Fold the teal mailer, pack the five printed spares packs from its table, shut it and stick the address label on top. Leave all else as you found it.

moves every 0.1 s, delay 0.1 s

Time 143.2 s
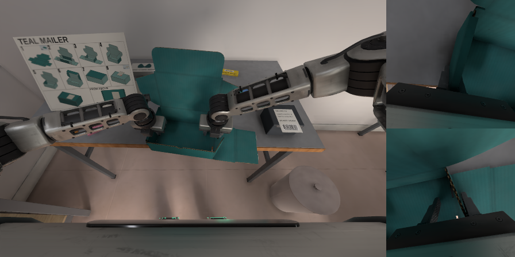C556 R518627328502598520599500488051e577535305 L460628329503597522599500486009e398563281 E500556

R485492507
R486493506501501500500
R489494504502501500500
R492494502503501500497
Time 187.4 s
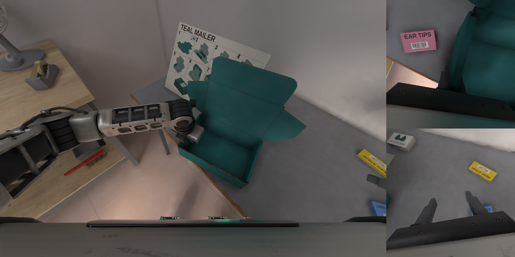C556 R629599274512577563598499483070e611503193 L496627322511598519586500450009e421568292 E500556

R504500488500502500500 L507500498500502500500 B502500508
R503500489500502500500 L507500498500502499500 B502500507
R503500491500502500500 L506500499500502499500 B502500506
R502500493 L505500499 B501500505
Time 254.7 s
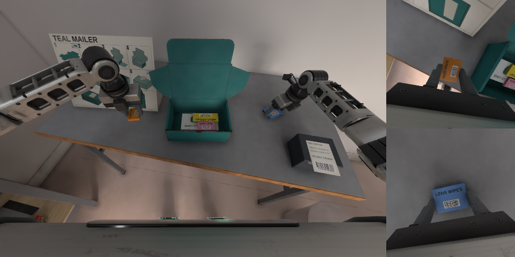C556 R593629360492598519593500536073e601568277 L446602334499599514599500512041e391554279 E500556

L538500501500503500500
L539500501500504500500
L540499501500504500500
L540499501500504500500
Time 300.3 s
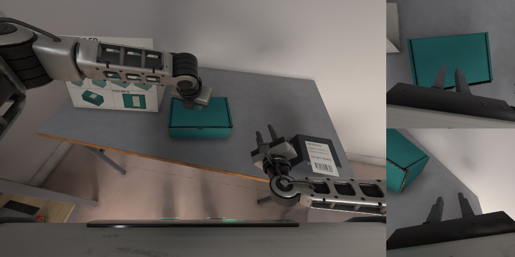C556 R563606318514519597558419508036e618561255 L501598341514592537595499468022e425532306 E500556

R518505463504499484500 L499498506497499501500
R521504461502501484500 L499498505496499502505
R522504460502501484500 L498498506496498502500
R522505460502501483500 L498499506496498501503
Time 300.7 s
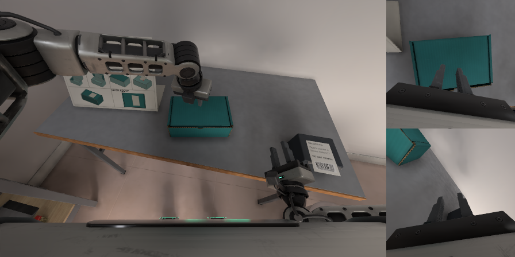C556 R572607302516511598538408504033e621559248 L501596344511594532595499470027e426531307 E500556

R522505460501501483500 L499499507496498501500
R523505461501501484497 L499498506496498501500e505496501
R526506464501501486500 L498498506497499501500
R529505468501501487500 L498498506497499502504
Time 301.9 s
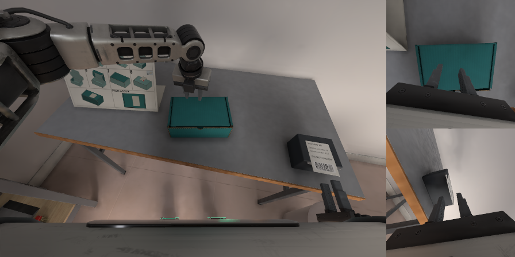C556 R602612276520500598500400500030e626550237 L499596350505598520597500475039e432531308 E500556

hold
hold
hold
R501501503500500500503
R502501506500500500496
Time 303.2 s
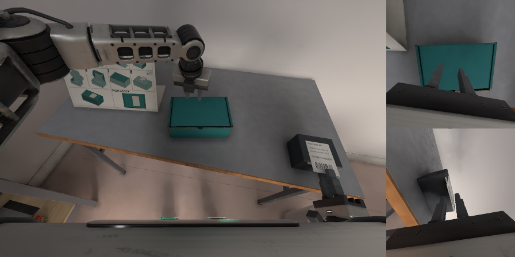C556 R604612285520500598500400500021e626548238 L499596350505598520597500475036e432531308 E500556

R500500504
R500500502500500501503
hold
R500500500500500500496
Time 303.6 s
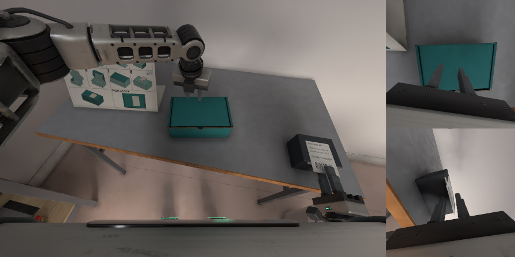C556 R604612287520500598501400500024e626548239 L499596350505598520597500475036e432531308 E500556

hold
R500500499500500500492
hold
R500500500500500500496
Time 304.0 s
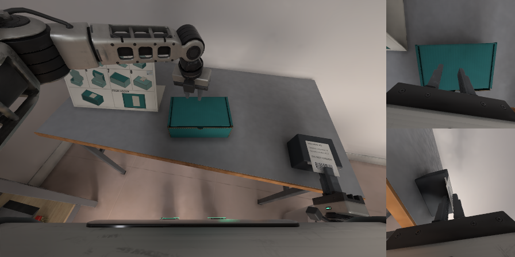C556 R604612286520500598501400500012e626548239 L499596350505598520597500475036e432531308 E500556

hold
R500500500500500500497
hold
hold
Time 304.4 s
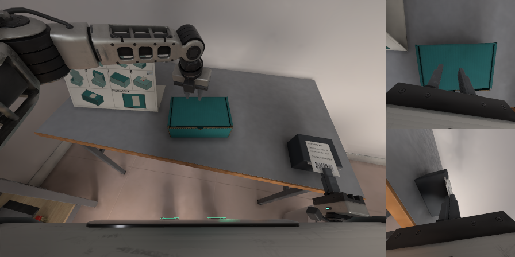C556 R604612286520500598500400500000e626548239 L499596350505598520597500475036e432531308 E500556

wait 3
R499501499
R499500498
R499500496
R498500494
R498499493
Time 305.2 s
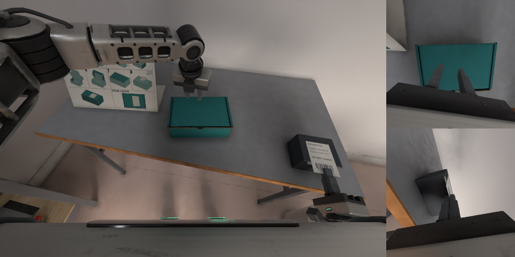C556 R604612285520500598500400500000e626548238 L499596350505598520597500475036e432531308 E500556

R499499494
R500498495
R499498495
R499498494
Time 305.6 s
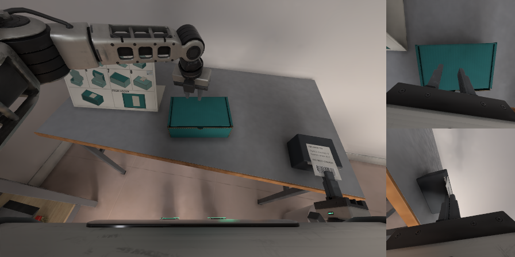C556 R604611283520500598501400500000e626548238 L499596350505598520597500475036e432531308 E500556

R499497492
R499497494
R499498497
hold
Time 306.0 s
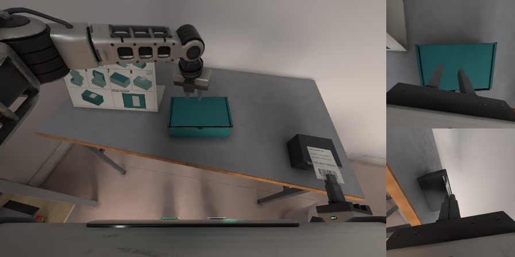C556 R603610281520501598501400500000e626547237 L499596350505598520597500475036e432531308 E500556

hold
R500494499502500499500
R499487498504499499500
R496480498506499499500
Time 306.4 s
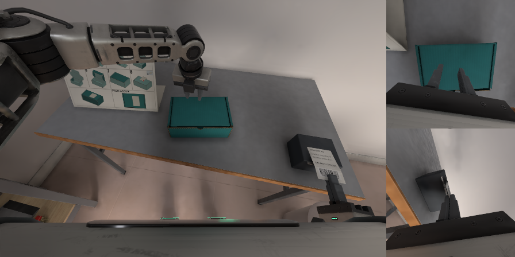C556 R603609280520498598500400498000e626547237 L499596350505598520597500475036e432531308 E500556

R493476499508500499500
R488479501507499499500
R482485504
R477491508502498499500
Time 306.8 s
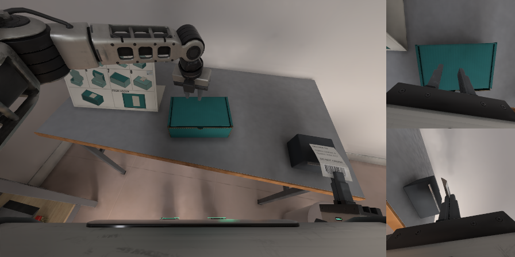C556 R599600280518489598498401489000e627545237 L499596350505598520597500475036e432531308 E500556

R473495511
R471497511500498500500
R471497511499498500500e497513508
R471496511500497500500
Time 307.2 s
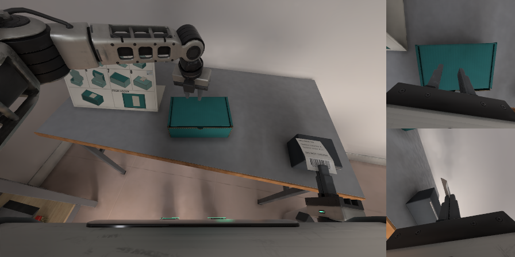C556 R588597284516489598498401489000e626549238 L499596350505598520597500475036e432530308 E500556

R471495511500497500500
R472496511
R473497511499498500500
R472497511500497500500
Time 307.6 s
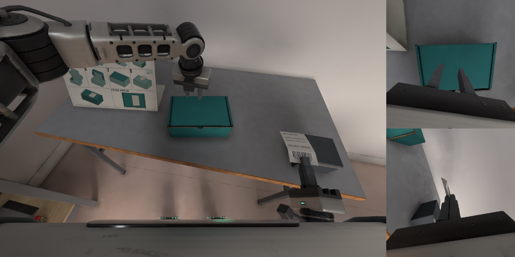C556 R575595289513489599499401489000e624554241 L499595350505598521597500475036e432530308 E500556

R472497510500497500500
R477497508
R484497506
R491499503
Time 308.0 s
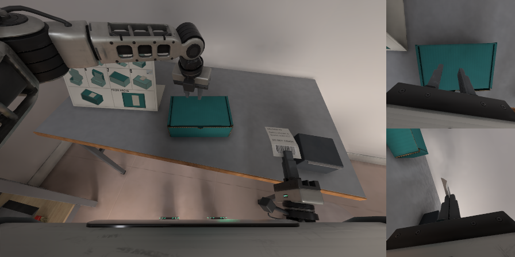C556 R565593293510489599499401489000e621561244 L499595350505598520597500475036e432530308 E500556

R497500501500499500500
hold
hold
R495500504
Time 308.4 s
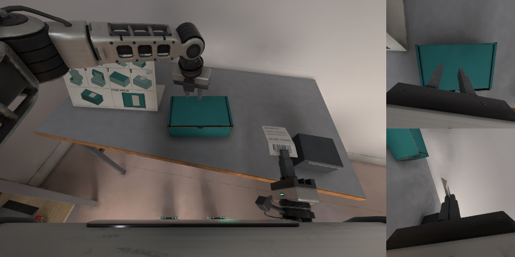C556 R563593294510489599499401489000e620562245 L499595350505598520597500475036e432530308 E500556

R490499510499499500500
R483500516
R478500520499498500500e489512515
R476500522499498500500
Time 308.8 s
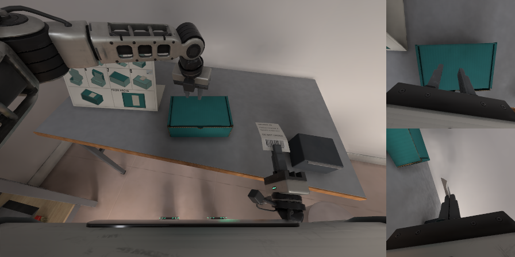C556 R558593298508490599499400490000e618564247 L499595350505598520597500475036e432530308 E500556

R477500522499498500500
R477501521499498501500
R477500521499498500500
R476501521499498500500
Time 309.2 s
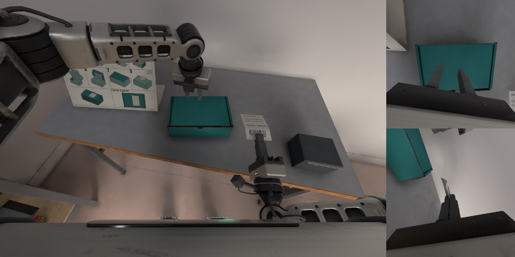C556 R548594308506491599500400491000e612570253 L499595350505598520597500475036e432530308 E500556

R475502521499498500500
R475501521499498500500e483510518
R476500522498498500500
R476500522498498500500
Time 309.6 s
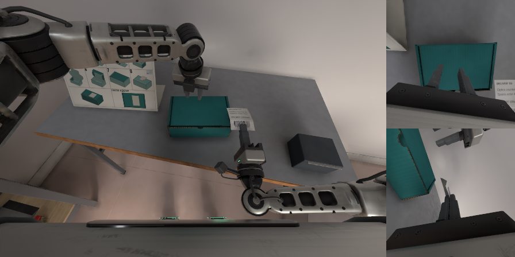C556 R537594317503493600500400493000e605576260 L499595350505598521597500475036e432530308 E500556

R477500522499498500500
R477500522499498500500
R477501522499498500500
R476502520498498500500
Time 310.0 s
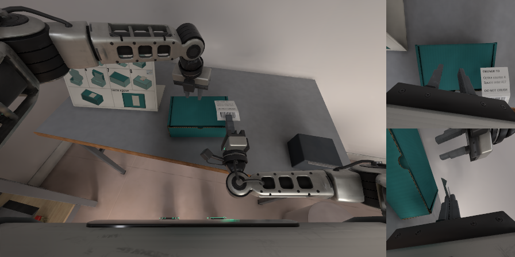C556 R527594327500495600500400495000e598579266 L499595350505598521597500475036e432530308 E500556

R475504518497499500500e478506515
R473506516497500500500
R473507514497500500500
R478507510
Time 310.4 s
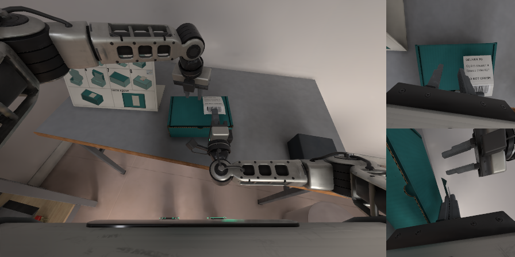C556 R516596334500498600500400498000e588582272 L499595350505598520597500475036e432530308 E500556

R484506507498499500500
R492503504
hold
hold
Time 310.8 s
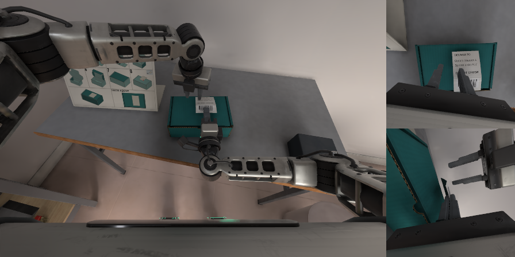C556 R511598337499500600500400500000e582584274 L499595350505598520597500475036e432530308 E500556

R500504499499500500500 L502501501499499500500
R499508500 L505502502498497500500
R499510500497501500500 L509503504497495501500
R500509499496501500500 L511504505497494501500
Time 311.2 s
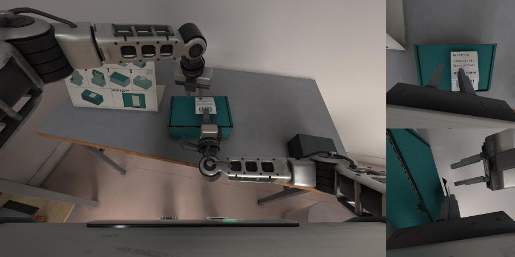C556 R510600337499501600500400501000e581585274 L500596350505598519598499478036e433531308 E500556

R500507499495500500500 L511504505496493501500
R500506499494500500500e502497502 L511504506496493500500
R500505499493500500500 L511505506496494500500
R500504499493500500500 L511506505496494501500
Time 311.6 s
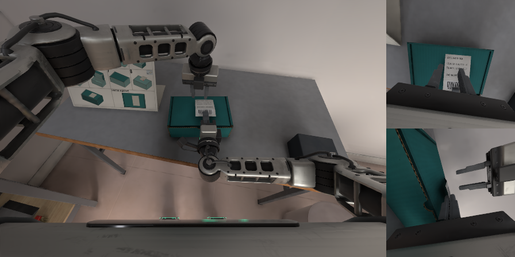C556 R510603337500510600500400510000e581585274 L505597353502599513599499488036e442533308 E500556

R501504499493500500500 L510508505496494501500
R501505499493500500500 L509510504497494500500
R500504499493500500500 L506514502498495500500
R499503499494500500500 L505515501498496500500
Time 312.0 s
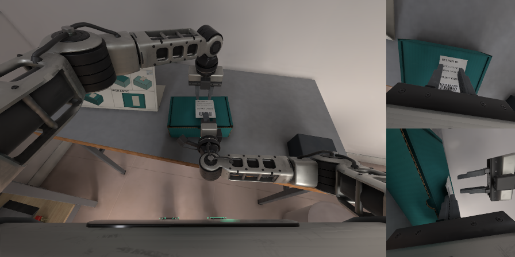C556 R510605336500520598500402520000e582584274 L509601355501600508600500497036e451535308 E500556

R499503499495500500500 L503514500498497500500
R499503499496500500500 L502510500
L501505500
L500502500500500500500
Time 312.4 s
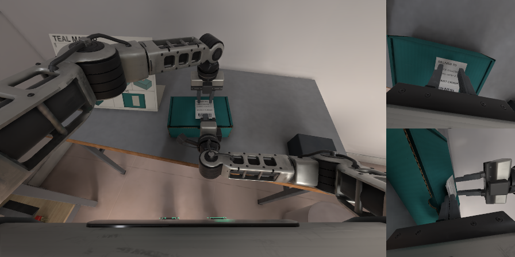C556 R510606336500526596500404526000e582584274 L510607355500600505600500500036e455539307 E500556

hold
R500500500 L500500500
hold
L500502500
L500503500
L500504500
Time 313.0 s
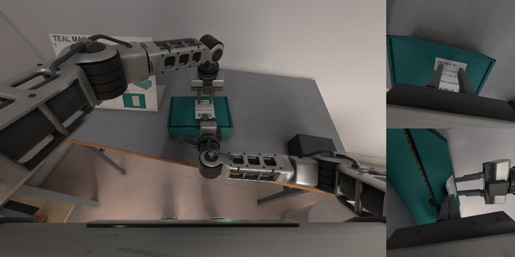C556 R510606336500527596500404527000e582584274 L510607355500600505600500500036e456539307 E500556

L500503500
L500503500
L500502501
L500502500
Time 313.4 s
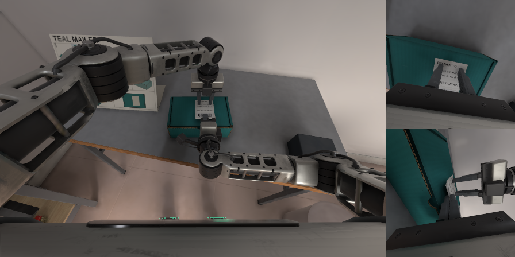C556 R510606336500526596500404526000e582584274 L510608355500600505600500500036e456540306 E500556

L500502500
L500503500
L500504500
hold
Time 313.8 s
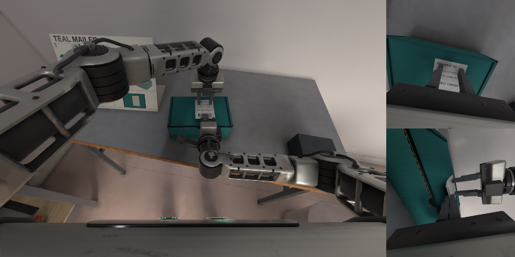C556 R510606336500526596500404526000e582584274 L510609355500600505600500500036e456540307 E500556

L500505500
L500500500
hold
hold
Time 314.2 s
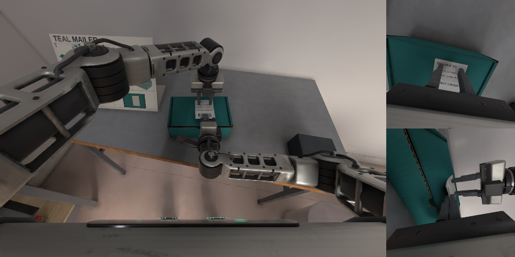C556 R510606336500526596500404526000e582584274 L510609355500600505600500500036e456540306 E500556

hold
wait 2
R500499501 L500502500
R500498501500500500509 L500503500
hold
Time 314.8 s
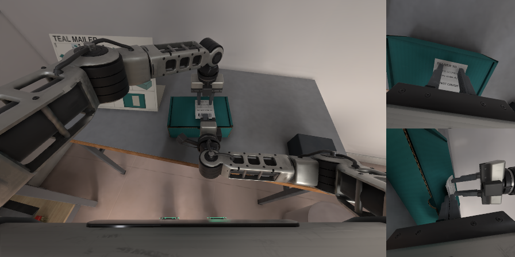C556 R510606336500526596500404526000e582584274 L510609355500600506600500500036e456540307 E500556

L500504500
hold
hold
hold
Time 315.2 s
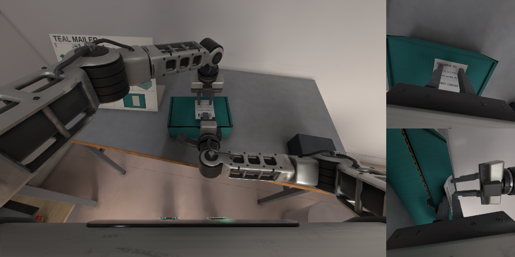C556 R510606336500526596500404526008e582584275 L510609355500600505600500500036e456541307 E500556

R500500500
R500499497
R500498493
R500498489
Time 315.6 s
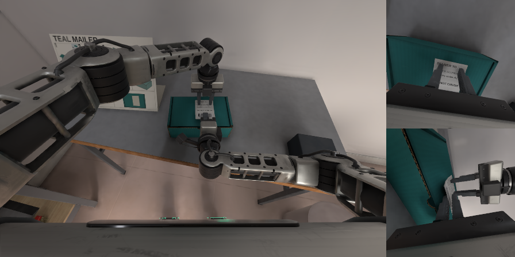C556 R510605335500526596500404526008e582584274 L510609355500600505600500500036e456541306 E500556

R500498487
R500497485
R500496483
R500496481
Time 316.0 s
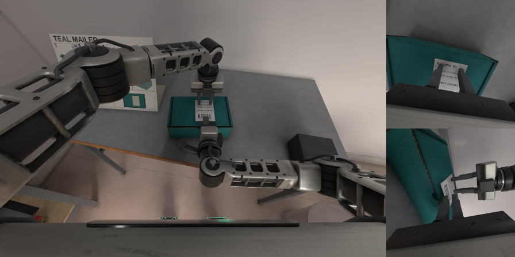C556 R510604329500526596500404526008e582585272 L510609355500600505600500500036e456541307 E500556

R500495481
R501495482
R501496485
R500498492e499500500
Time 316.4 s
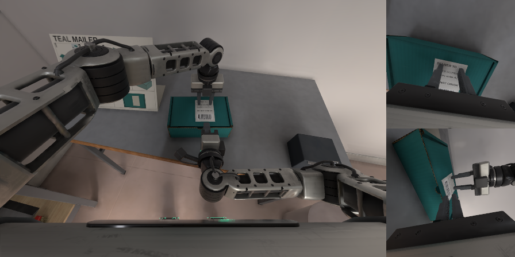C556 R510602321500527596500404527008e583587269 L510609355500600505600500500036e456541307 E500556

hold
hold
hold
hold
R506499499501500500506 L500500500
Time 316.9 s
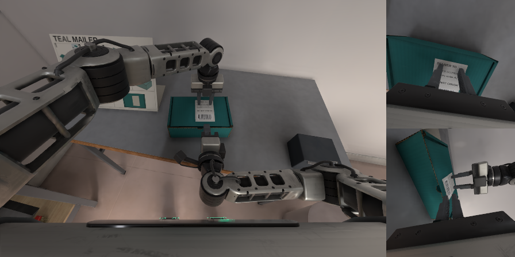C556 R510602320500526596500404526008e583587269 L510609355500600505600500500036e456541307 E500556

R513499497502500500517 L499496499
R520499495503500500500 L500493496
R525498494505501500512 L500493491
R527497493505501500500 L500497484
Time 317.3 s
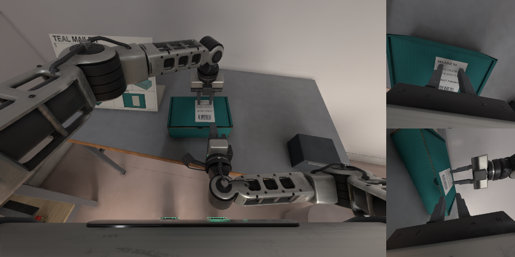C556 R517601318500523597500403523037e587586267 L510607353500600505600500500036e455540307 E500556

R527497493505501500511 L500501479
R527497493505501500500e524486492 L500504482
R527497493505500500512 L500505489
R528497494505501500500 L500505496
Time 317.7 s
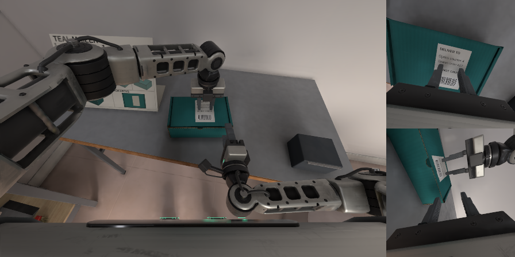C556 R528600315501516599500401516060e598581263 L510608346500600506600500500036e449540307 E500556

R528499493505501500511 L500505499
R527498493505501500500 L500504500
R527498494505501499512 L500503500
R528497494505501499500 L500503500
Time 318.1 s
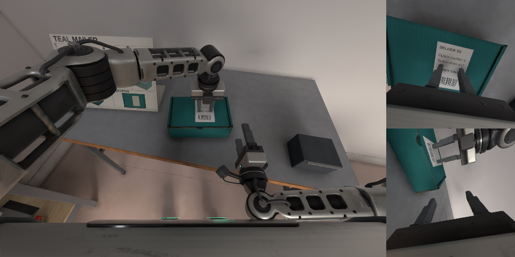C556 R540599312502508600500400508083e607575258 L510609346500600506600500500036e449541307 E500556

R528497494505500500511 L500504500
R528497494505500500500
R527497494505501500506e514482492
R522498496504501500500
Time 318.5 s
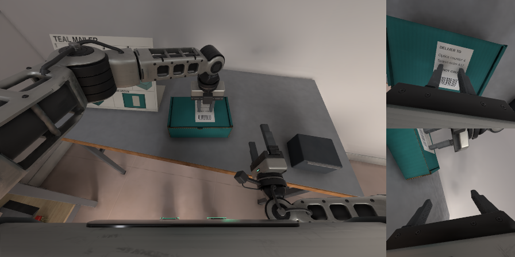C556 R552598309502501600500400501100e615567252 L510610346500600506600500500036e449541307 E500556

R515498498503501500500
R508500499
hold
hold
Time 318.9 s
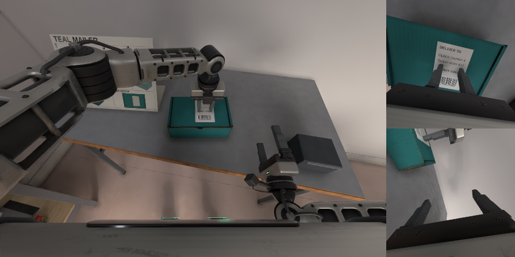C556 R558597308503497600500400497100e618563250 L510610346500600505600500500036e449541307 E500556

R500500500
L500503500
L500500501
L500496500
L500493496
L500493490
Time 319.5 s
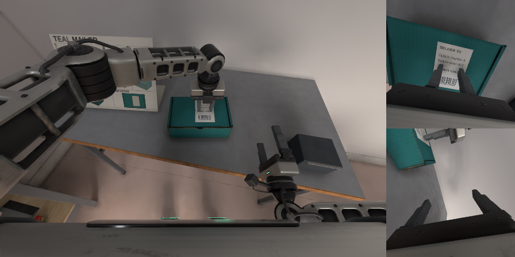C556 R558597308504498600500400498100e618563250 L510609345500600505600500500036e449541307 E500556

L500497482
L500501476e489497501
L499504480
L499505489
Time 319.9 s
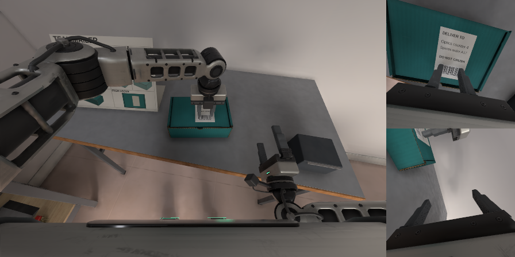C556 R558597308503497600500400497100e618563250 L510608337500600506600500500036e445540308 E500556

L500506496
L501505499
L501504500
L500503500
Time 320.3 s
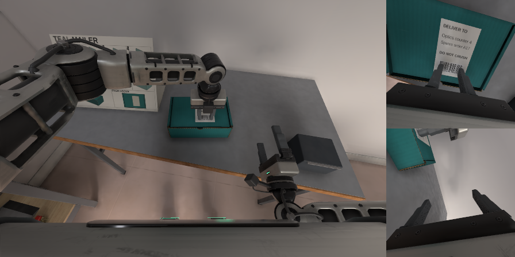C556 R558597308504497600500400497100e618563250 L510610336500600505600500500036e444540308 E500556

L500503501
L500504501
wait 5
L500500501
L500496501500500500505
L499488500
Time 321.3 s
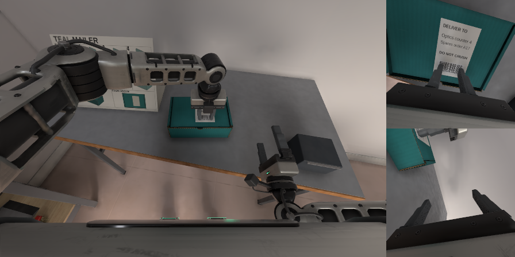C556 R558597308504497600500400497100e618563250 L510610336500600505600500500036e445541308 E500556

L497481498500500500510
L491478495501500500500
L483478492501501500511
L474481490502502500500
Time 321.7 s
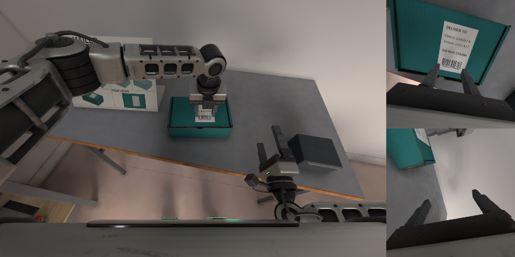C556 R558597308503497600500400497100e618563250 L509603335500600506600500500051e442537308 E500556

L468486488502503500510e464487497
L466488486502503500500
L466489486502503500511
L466489487502503500500
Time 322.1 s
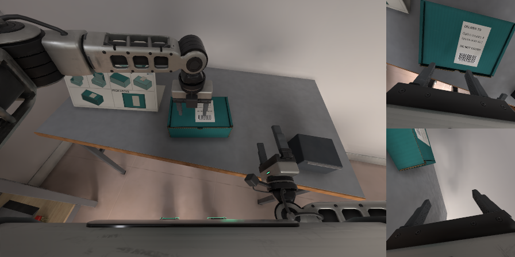C556 R558597308503497600500400497100e618563250 L496596330501600509600500497072e427532307 E500556

L466489487502503500511
L466489486503503500500
L466489485503503500511
L466490485502503500500
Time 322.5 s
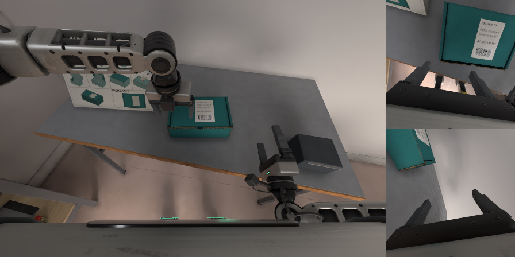C556 R558597308503497600500400497100e618563250 L482591324502599513600499492094e411529301 E500556

L467490486502503501505e468491479
L473492489502502501500
L480494492501502500500
L489496496
